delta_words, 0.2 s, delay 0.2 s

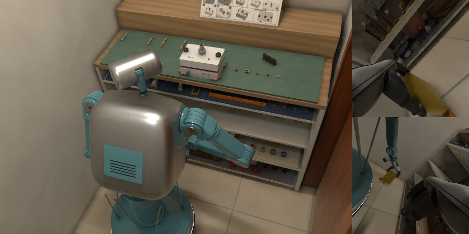R -148 1570 1121, -7 100 5, -78 -9 62, 26, tips 15 26 125, 21 67 125, 4 67 125. L -520 1825 1228, -7 100 6, -35 3 -93, 96, tips 12 7 124, 21 -104 124, 4 -104 126. Base. Camera 1984, -8 74 66, 99 10 0

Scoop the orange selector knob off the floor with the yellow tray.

R close 1t500500500i500500500m500500500 L down 1 tipaway 0 close 15t500478503i499511502m500514500 B500500500
